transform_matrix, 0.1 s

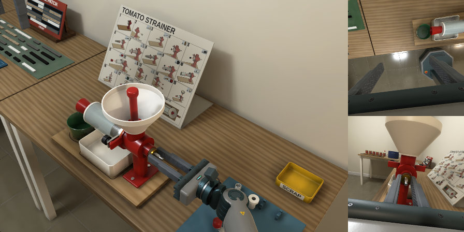R 587 -36 157, 0 100 0, 100 0 0, 26. L 516 471 442, 0 0 -100, 0 -100 0, 128. Base. Camera 93 -508 888, 58 49 -65, 65 -76 2
right matrix: 0.000 1.000 0.003 0.587 0.002 -0.003 1.000 -0.036 1.000 0.000 -0.002 0.157; gripper: 0.026
left matrix: 1.000 0.001 -0.002 0.516 0.001 -1.000 -0.001 0.471 -0.002 0.001 -1.000 0.442; gripper: 0.128
base: 0.000 0.000 0.000

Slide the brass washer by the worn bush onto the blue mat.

right matrix: -0.001 1.000 0.004 0.587 0.001 -0.004 1.000 -0.040 1.000 0.001 -0.001 0.157; gripper: 0.000
left matrix: 1.000 0.001 0.000 0.516 0.001 -1.000 -0.001 0.471 0.000 0.001 -1.000 0.442
